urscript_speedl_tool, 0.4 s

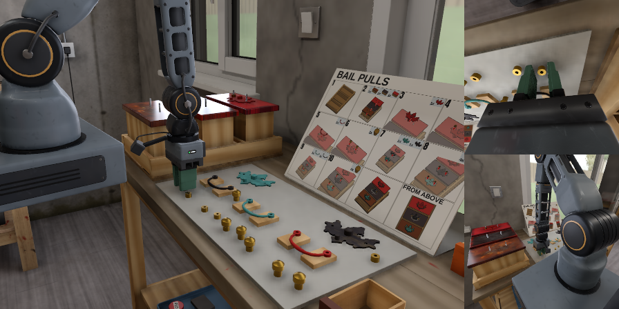R -109 349 840, 0 100 0, -49 0 87, 22. Base. Camera 376, 0 32 95, 100 0 0

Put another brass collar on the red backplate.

speedl(in_tool([0.001, 0.000, 0.012, 0.00, 0.00, 0.00]), a=5)
rq_move(255)
set_base([0.000, 0.000, 0.000])
